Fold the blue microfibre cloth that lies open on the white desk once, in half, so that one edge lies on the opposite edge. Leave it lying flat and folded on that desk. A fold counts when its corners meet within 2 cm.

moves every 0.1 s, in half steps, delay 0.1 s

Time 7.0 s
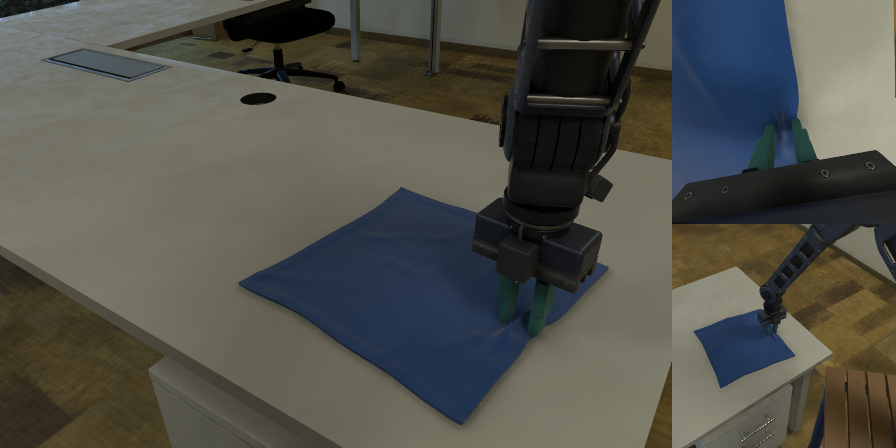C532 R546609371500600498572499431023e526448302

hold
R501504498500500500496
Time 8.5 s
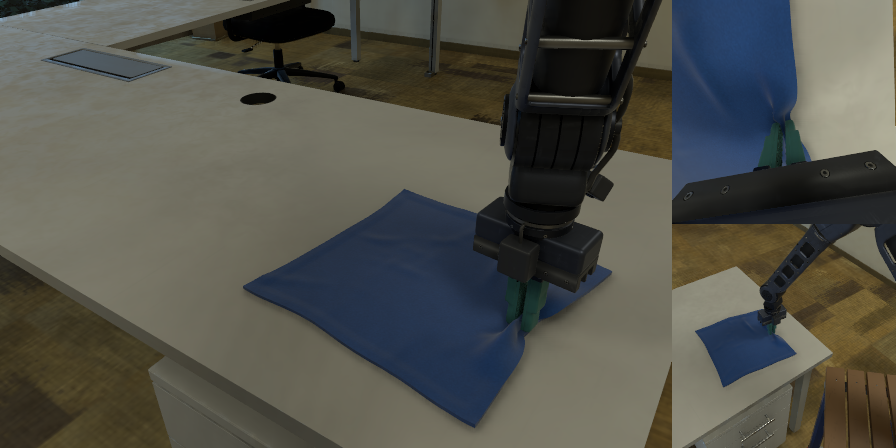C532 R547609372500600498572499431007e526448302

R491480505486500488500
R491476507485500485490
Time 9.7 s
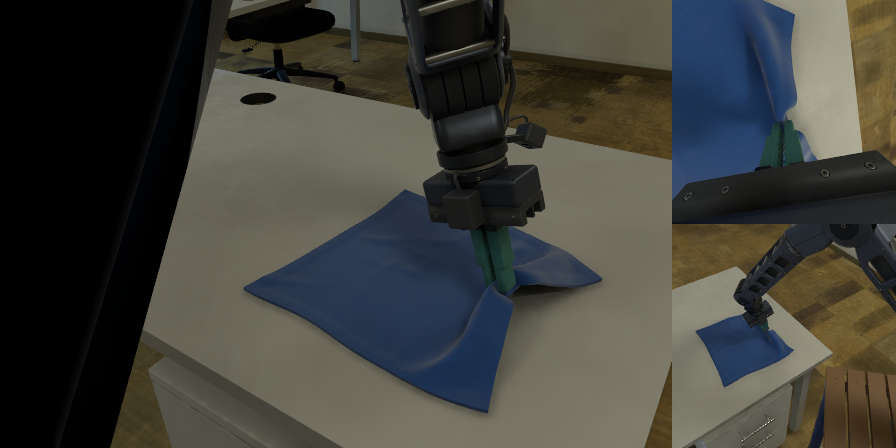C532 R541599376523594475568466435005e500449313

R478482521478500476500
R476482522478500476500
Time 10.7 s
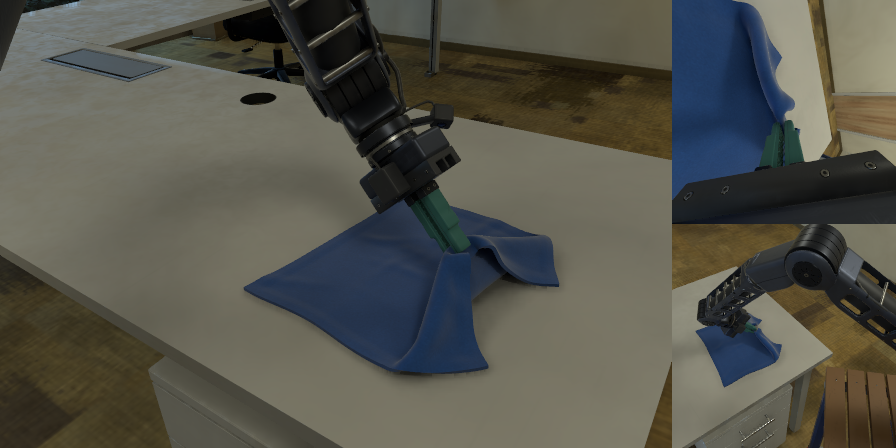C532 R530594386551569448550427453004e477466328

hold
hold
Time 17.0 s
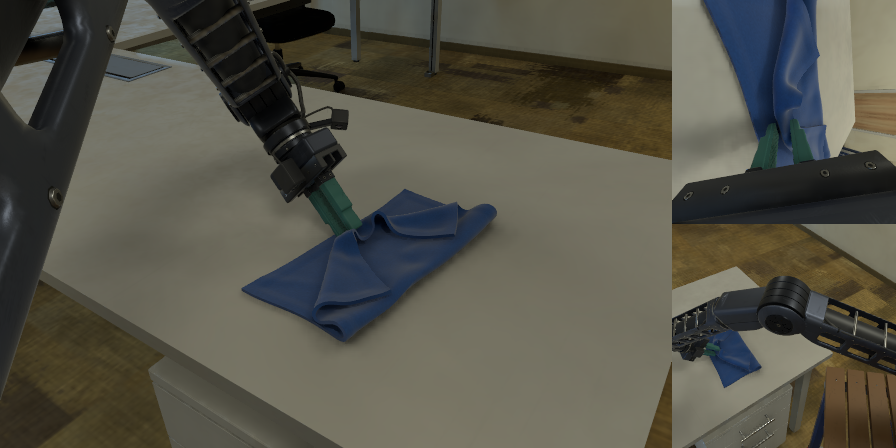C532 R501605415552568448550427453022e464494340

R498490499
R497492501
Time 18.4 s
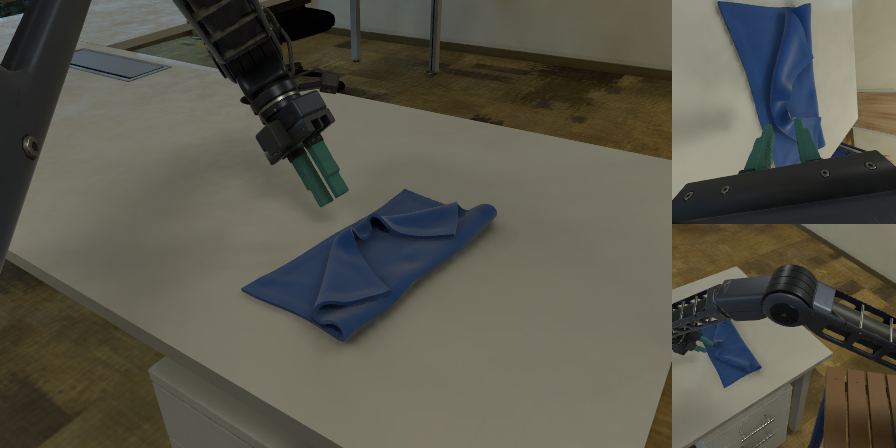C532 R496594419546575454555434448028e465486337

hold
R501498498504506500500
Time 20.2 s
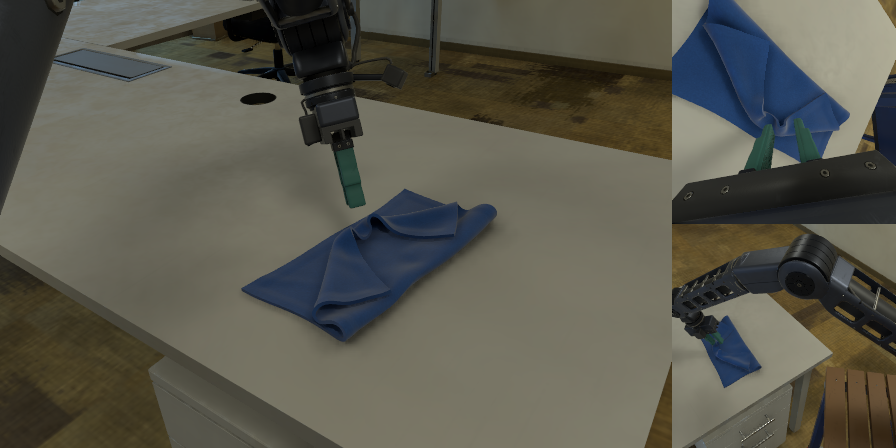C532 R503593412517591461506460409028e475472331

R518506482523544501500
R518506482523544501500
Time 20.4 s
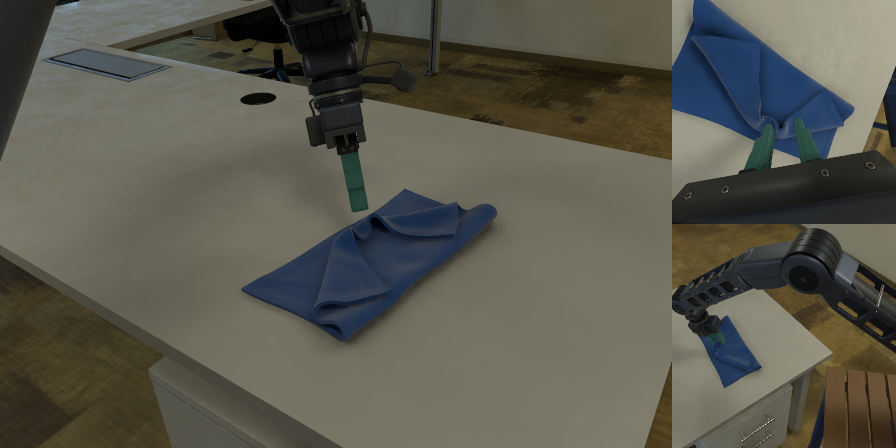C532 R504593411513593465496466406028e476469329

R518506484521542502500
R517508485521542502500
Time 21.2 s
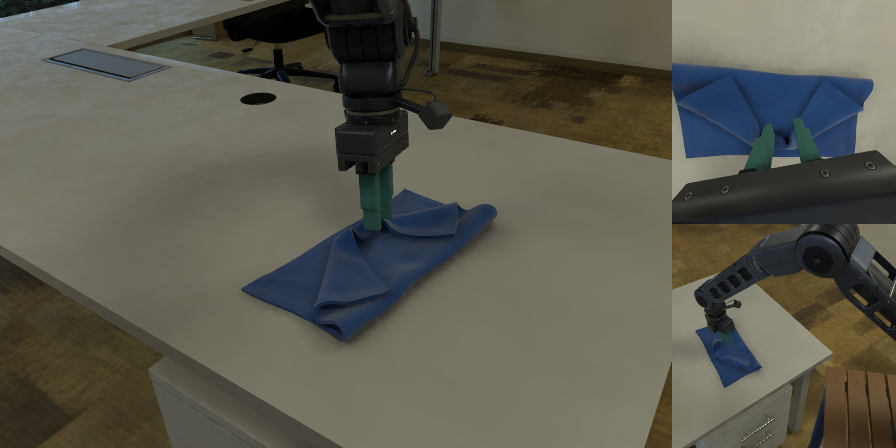C532 R510596405501599485454487412028e480459323

R514508488517532501500
R511508489515528500500
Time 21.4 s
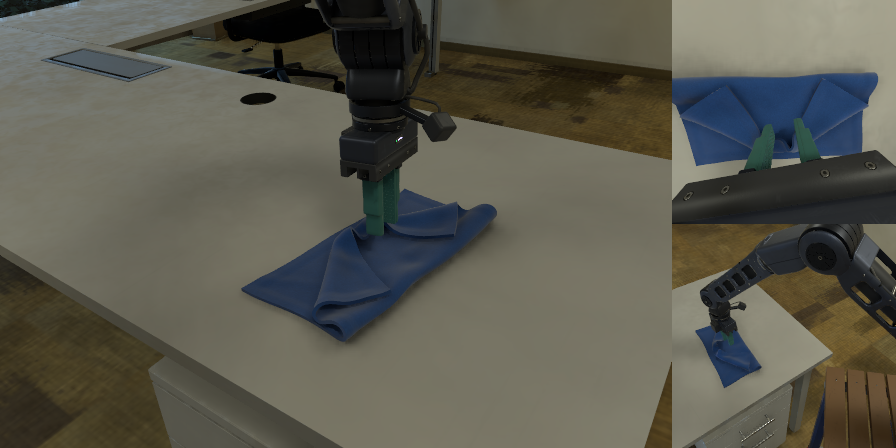C532 R511597404499599490446491416028e481457322

R511510489513526501500
R510510491513522501500
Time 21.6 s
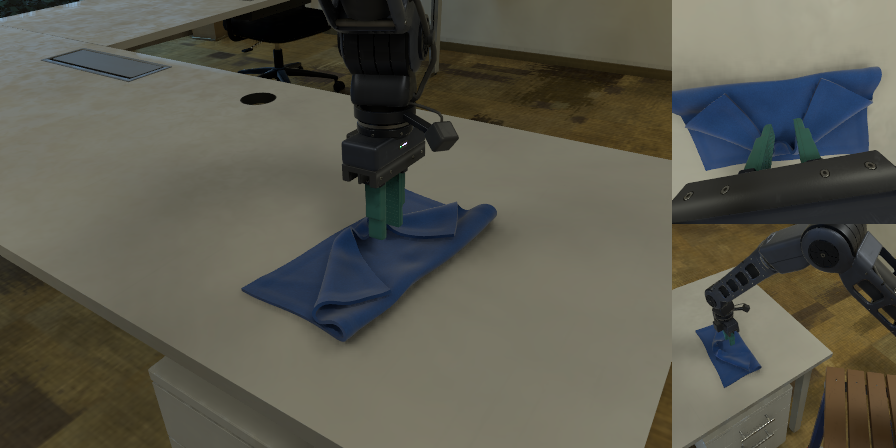C532 R512598404498600494439494421028e481455320

R509508493511520500500
R506504496
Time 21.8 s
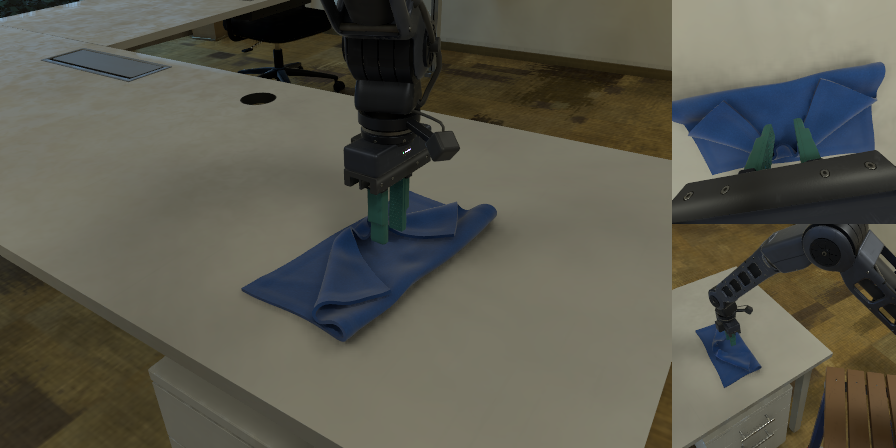C532 R512599403498600497436496424028e482454320

R503502497504508500500
R501500498
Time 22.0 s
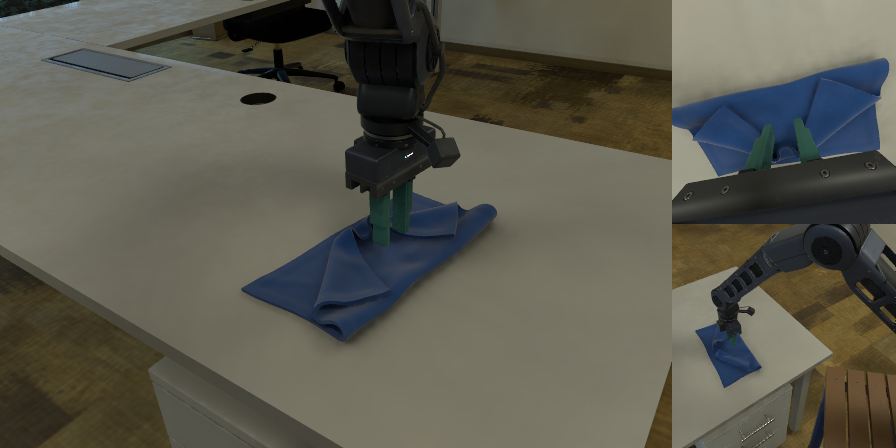C532 R513599402498600500432498427028e482454319

hold
hold
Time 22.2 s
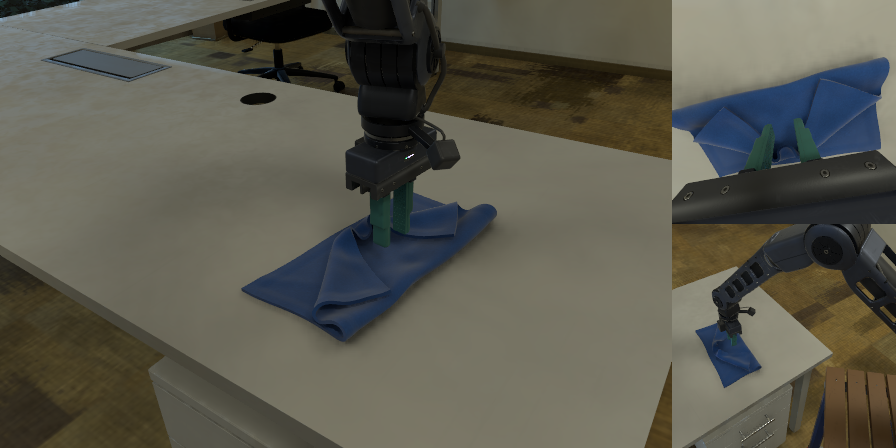C532 R513599402498600500431499428028e482453319

R498510504
R497520507
R496526509
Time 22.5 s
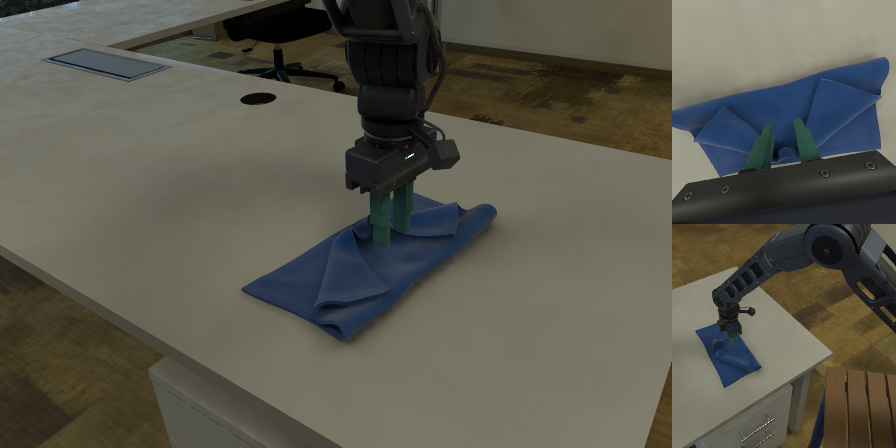C532 R513599402498600500431499428028e482453319

R495526511500500500504
R495524511
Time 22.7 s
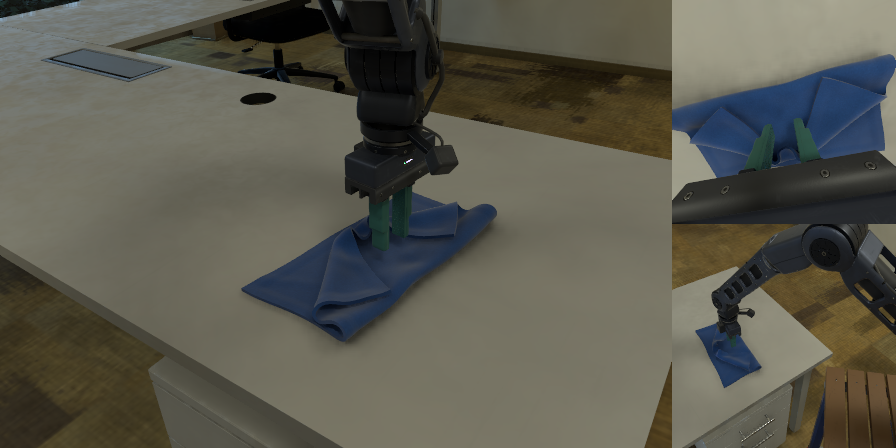C532 R513601403498600500431499428028e482455320

R495524511500500500512
R494520510
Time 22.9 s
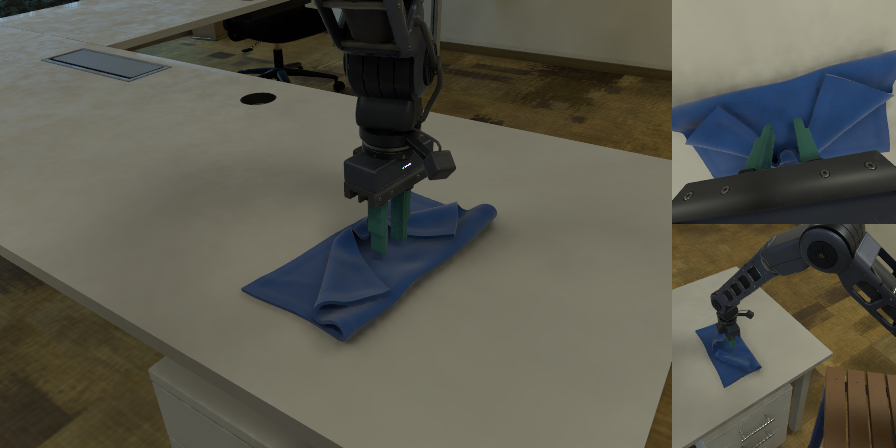C532 R513603404498600500431499428028e482457321

R494514510500500500508
R492508510
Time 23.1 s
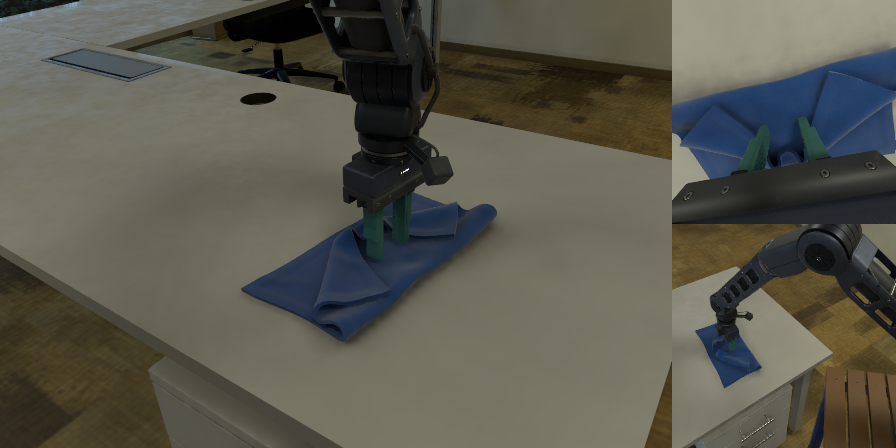C532 R512605405498600500431499428040e482458322

R492504510500500500509
R490502509
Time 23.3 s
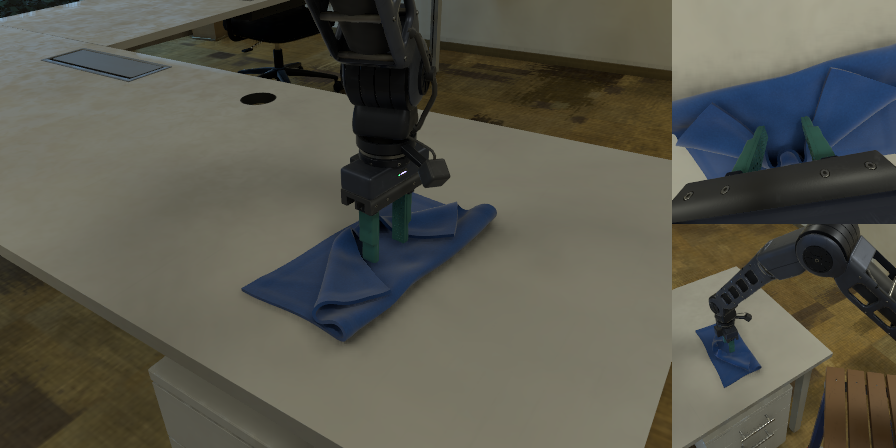C532 R512606406498600500431499428048e481459323

R490500509500500500510
R490500509
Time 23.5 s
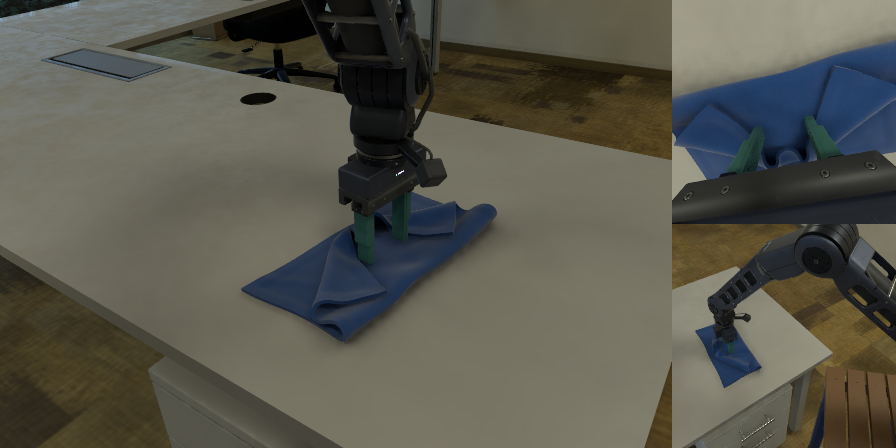C532 R511606406498600500431499428057e481460323

R489500511500500500510
R489500511
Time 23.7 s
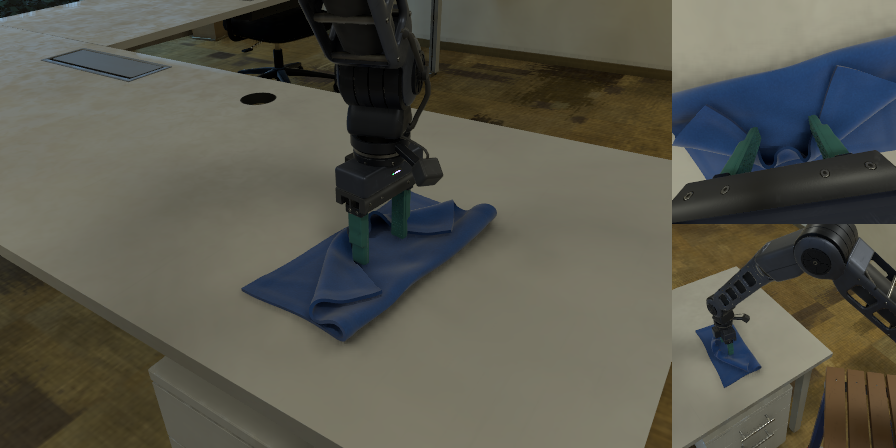C532 R510606407498600500431499428067e480460324

R488500512500500500510
R488500512
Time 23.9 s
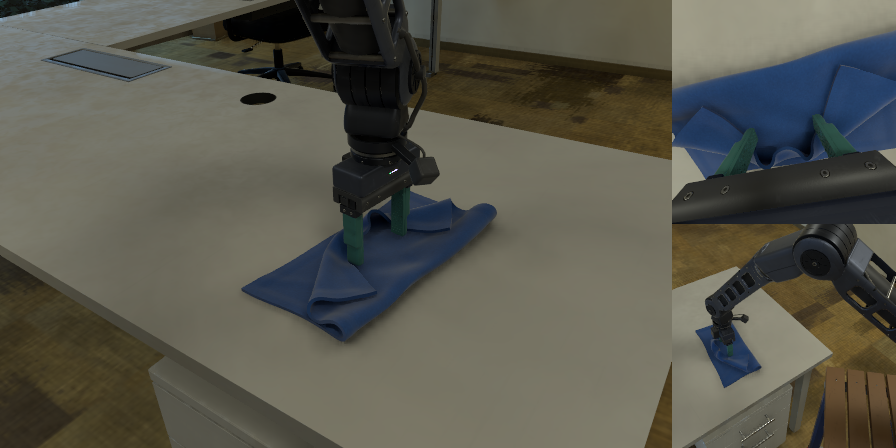C532 R509606408498600500431499428077e480460324

R486500514500500500509
R486500514
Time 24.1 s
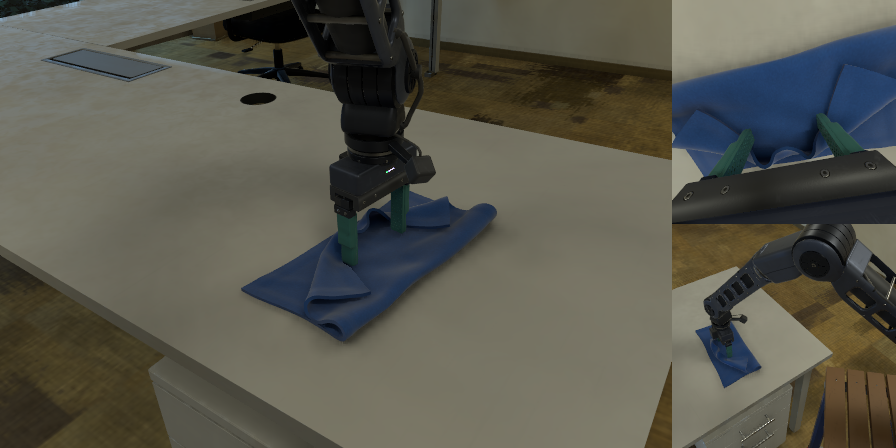C532 R508606409498600500431499428087e479461324

R485500511500500500508
R486500512
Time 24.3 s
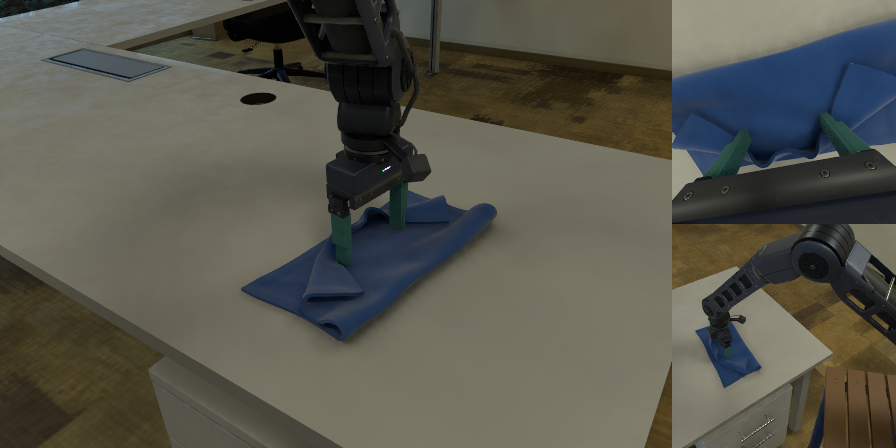C532 R507607410498600500431499428096e479462325

R485500511500500500506
R485500511
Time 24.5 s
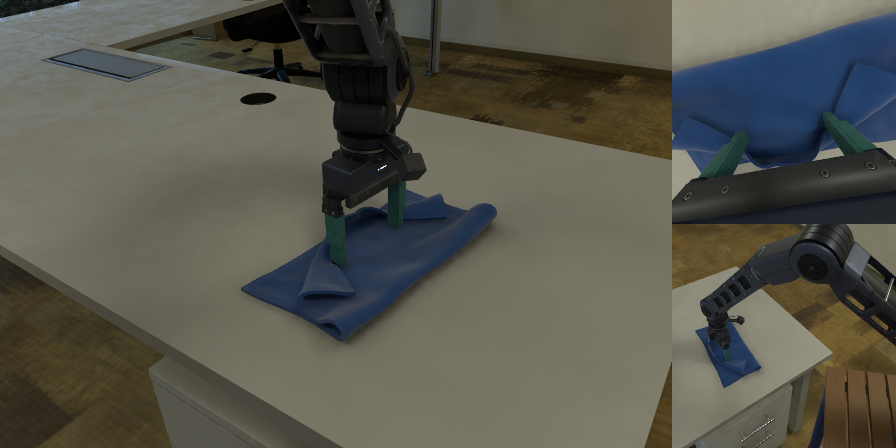C532 R506607411498600500431499428104e478462325

R484500513
R486500514
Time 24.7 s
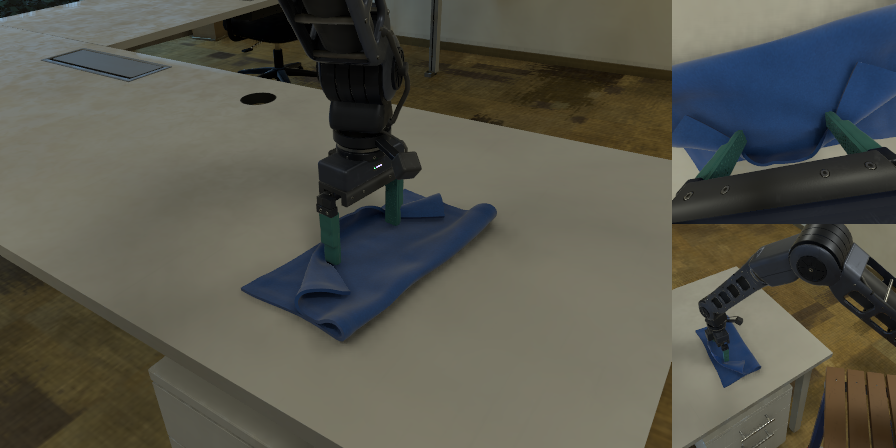C532 R505607412498600500431499428110e477462325

R486500514
R484500513
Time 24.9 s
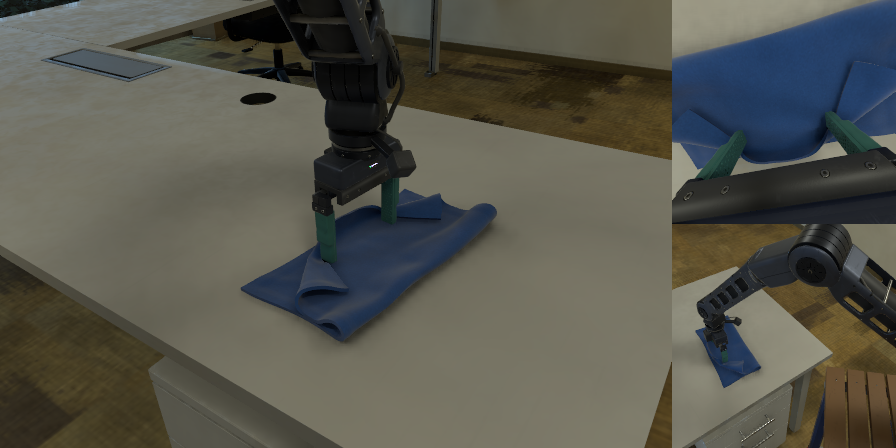C532 R503607413498600500431499428110e476463326

R484500513
R486498514
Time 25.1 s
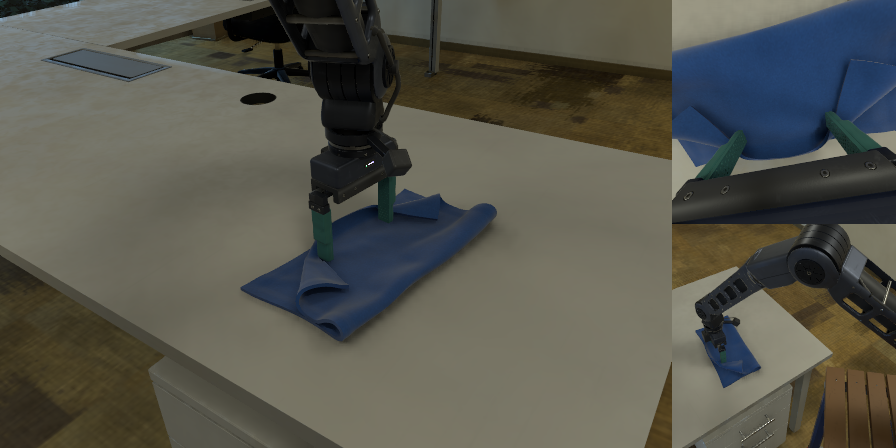C532 R502607414498600500431499428110e476464326

R488498514
hold
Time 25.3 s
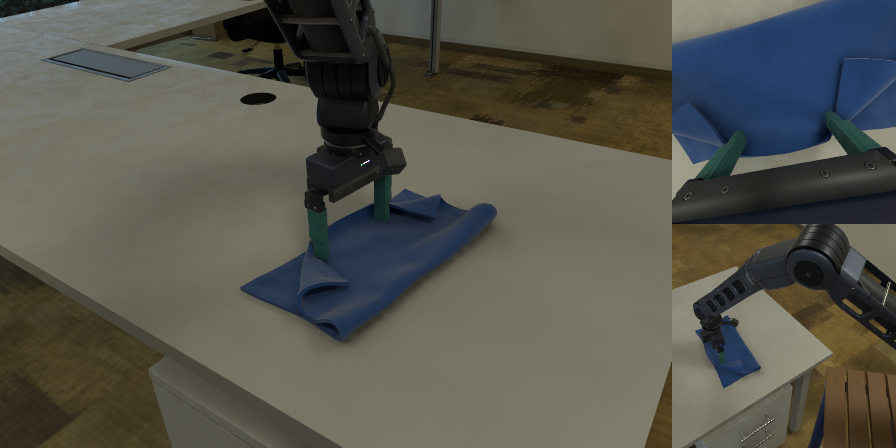C532 R501607415498600500431499428110e475464326

hold
R497500501
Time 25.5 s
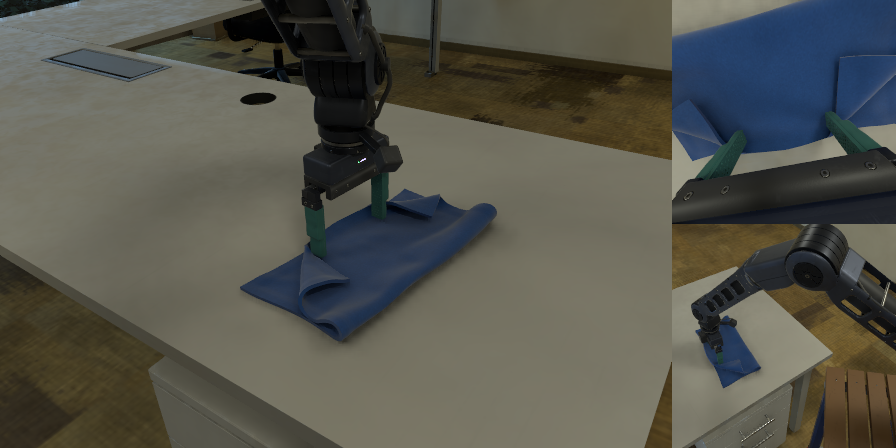C532 R500606416498600500431499428110e475465327

hold
hold
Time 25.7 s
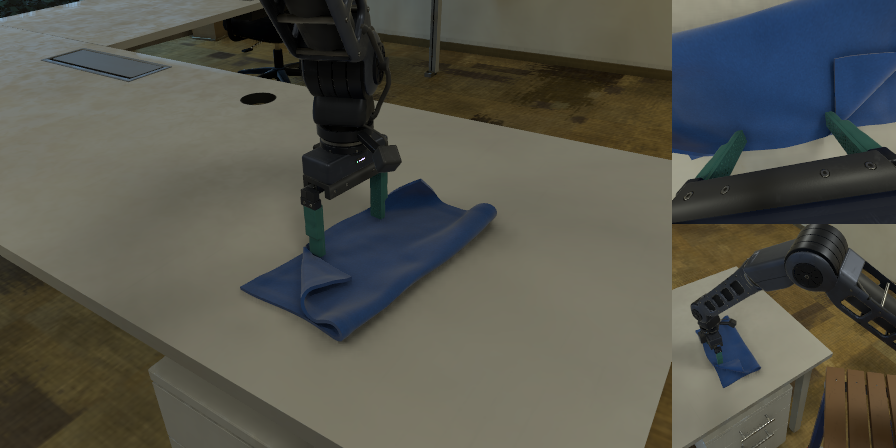C532 R500606416498600500431499428110e475465327

hold
R497498497
R495498491
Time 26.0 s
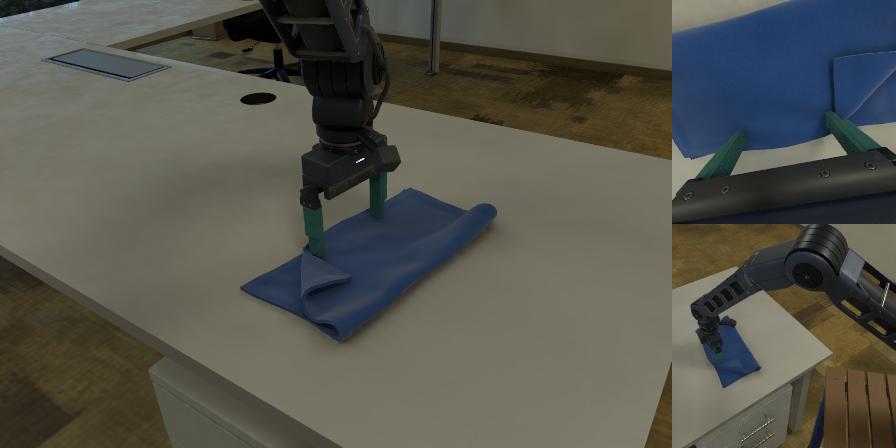C532 R500607416498600500431499428110e474465327

R492498488
R490500487
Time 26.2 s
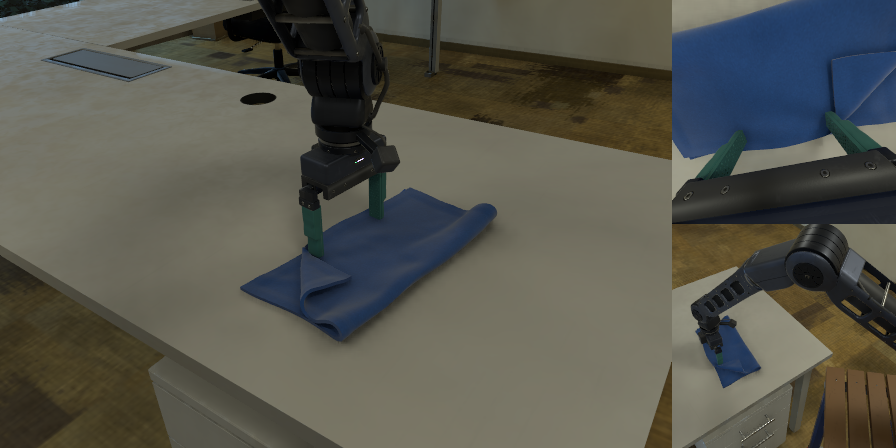C532 R499606416498600500431499428110e474464327

R488500486
R488498486
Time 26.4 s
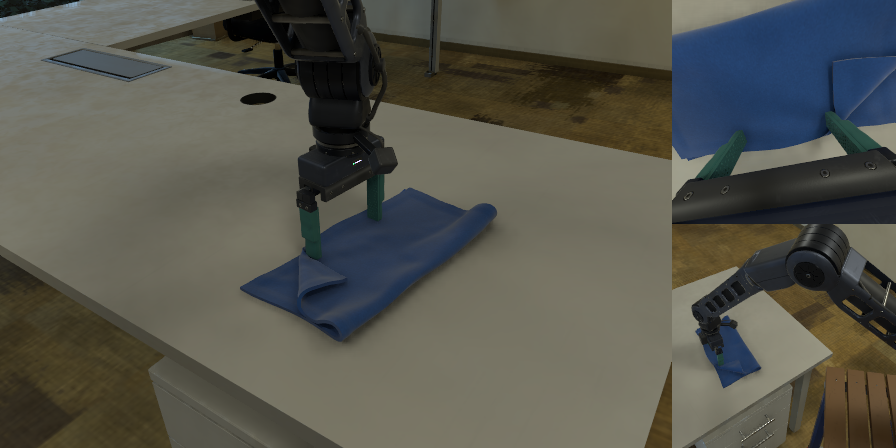C532 R499606415498600500431499428110e474464326

R487498484
R486498481
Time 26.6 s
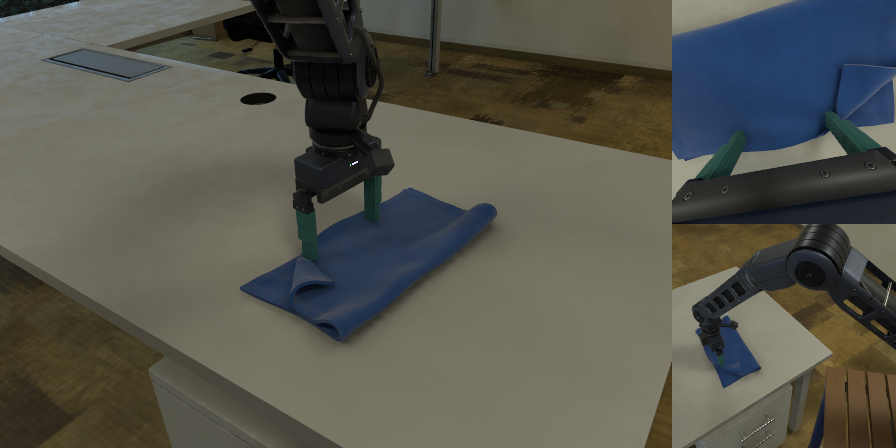C532 R498606413498600500431499428110e473463326

R484500480
R484500480
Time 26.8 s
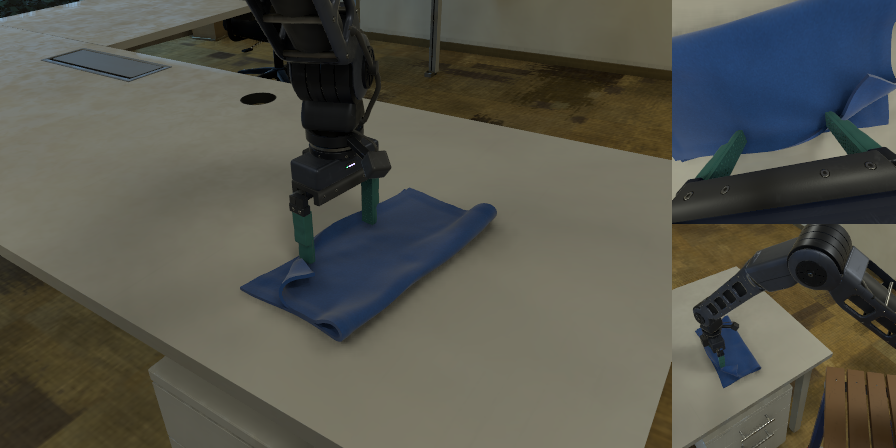C532 R497606412498600500431499428110e473462325

R484500482
R485500483
